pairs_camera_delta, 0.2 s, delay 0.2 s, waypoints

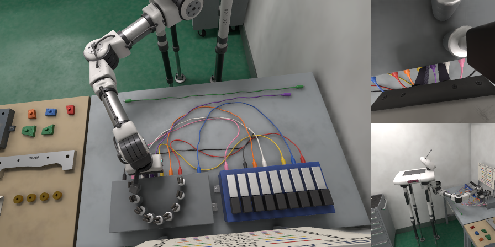R -123 182 770, 8 51 86, -99 10 3, 22. Base. Camera 824, -6 -39 -92

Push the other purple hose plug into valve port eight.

position x=+20 y=-45 z=-26 rotation rx=+0.0 ry=-0.1 rz=+0.2 | base forward=+0 left=+0 turn_left=+0.0
